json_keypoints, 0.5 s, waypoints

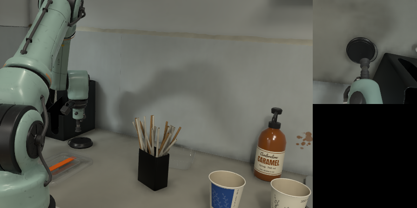R 797 223 54, 0 0 -100, -42 91 0, 40. Camera -86 -525 451, 88 42 -24, 44 -90 5
{"arm": {"points": [797.1, 222.8, 174.0, 809.8, 195.5, 54.1, 784.4, 249.9, 54.0]}}

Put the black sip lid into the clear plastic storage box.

{"arm": {"points": [797.6, 211.7, 150.9, 810.3, 184.4, 30.9, 784.8, 238.8, 30.9]}}
